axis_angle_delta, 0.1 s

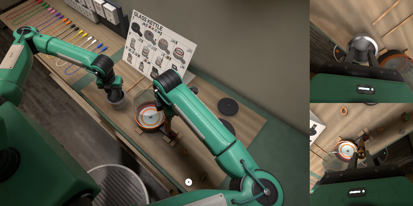R 499 -120 211, 0 0 -100, -50 -87 0, 25. L 463 190 106, 0 -1 -100, 59 -81 1, 40. Base. Camera 217 -350 916, 35 37 -86, 65 -75 -6

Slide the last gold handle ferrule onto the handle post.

right position: -0.1 0.0 -0.4; rotation: 0.30 -0.95 0.03 0.1; gripper: 2.1
left position: 0.0 0.0 0.0
base: 0.0 0.0 0.0
